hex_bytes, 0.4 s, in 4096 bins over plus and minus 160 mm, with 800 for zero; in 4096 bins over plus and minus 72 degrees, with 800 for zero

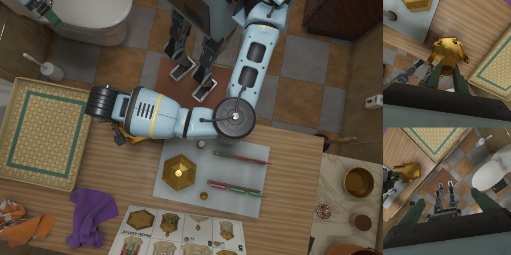R -361 600 361, 0 100 0, -73 0 68, 110. L -210 833 129, 1 100 -1, -100 1 -6, 29. Base. Camera 1028, 0 99 12, 100 0 0

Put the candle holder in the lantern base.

8008008008008008000007F6813860800800800C84800800800
